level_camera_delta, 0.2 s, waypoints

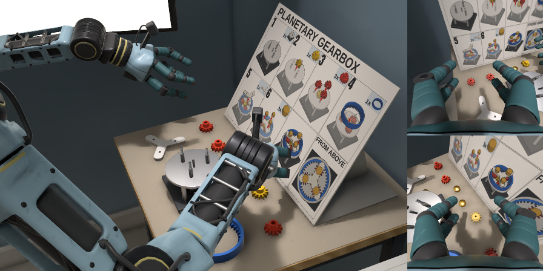R 62 670 811, 14 65 74, 98 1 -20, 62, tips 19 -38 131, 19 40 132, -19 40 132, -19 -40 132. L -85 602 1031, 85 53 9, 9 3 -100, 62, tips 19 38 131, 19 -40 131, -19 -40 131, -19 40 131. Base. Camera 763, -4 59 80, 100 7 0

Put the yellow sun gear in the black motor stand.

R501519513500499499480t500512500i500489500m500489500r500511500 L486512520496499512480t500488500i500512500m500512500r500488500 B500500500
